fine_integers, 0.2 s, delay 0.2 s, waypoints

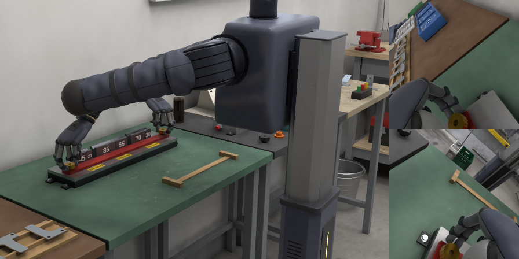R 540 -228 59, 0 0 -100, -100 8 0, 27, tips 15 25 125, 24 67 125, 6 67 125, -10 40 66, -21 39 60. L 564 201 59, 0 0 -100, -7 -100 0, 27, tips 15 -25 125, 24 -68 125, 6 -67 125, -10 -41 66, -21 -39 59. Base. Camera -629 1330 689, 53 -79 -31, -83 -56 1
54006,-22827,5945,-21259,23075,-28,2715,1472,2469,12457,2378,6673,12531,648,6695,12536,-968,4026,6626,-2140,3869,5961,56446,20080,5869,-31394,1030,54,2698,1525,-2535,12455,2399,-6750,12529,635,-6716,12519,-978,-4064,6593,-2119,-3879,5933,0,0,0

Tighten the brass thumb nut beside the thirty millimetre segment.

53980,-22829,5935,-21120,23207,-15,740,1767,5137,11550,2165,5515,12120,548,5523,12005,-968,4026,6326,-2040,3869,5661,56446,20080,5869,-31386,1223,59,726,1824,-5304,11452,2171,-5465,12115,534,-5553,11993,-978,-4064,6393,-2024,-3896,5613,-23,0,-1
